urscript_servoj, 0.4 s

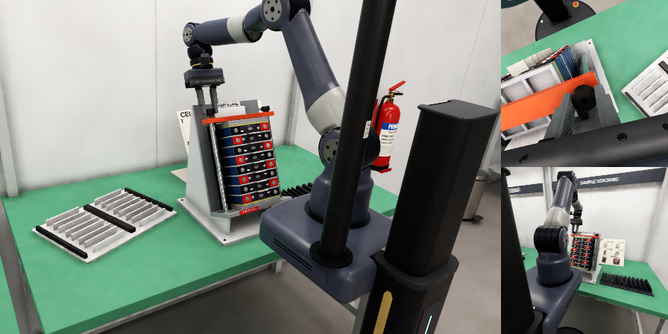R joints -10 44 58 5 101 -163, 517 101 360, -41 2 -91, 11 99 -3, 28. Torso joints 589. Base. Camera -502 746 704, 71 -58 -40, -60 -80 8
servoj([-0.1741, 0.7742, 1.0107, 0.0884, 1.7664, -2.8523])
rq_move(191)
set_torso([0.589])
set_base([0.000, 0.000, 0.0000])

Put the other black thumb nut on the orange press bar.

servoj([-0.1740, 0.7733, 1.0267, 0.0881, 1.7516, -2.8537])
rq_move(254)
